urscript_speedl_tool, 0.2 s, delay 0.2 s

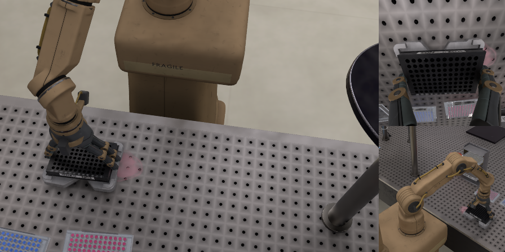R -195 801 385, 3 100 -7, 99 -4 -13, 106, tips 0 -68 120, 10 69 119, -10 69 120. Camera 836, 2 87 50, 100 -3 0

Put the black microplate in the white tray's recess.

speedl(in_tool([-0.001, -0.006, 0.009, 0.10, -0.01, 0.03]), a=5)
rq_move(0)
set_thumb([0.000, 0.000, 0.000])
set_index([0.000, 0.000, 0.000])
set_middle([0.000, 0.000, 0.000])
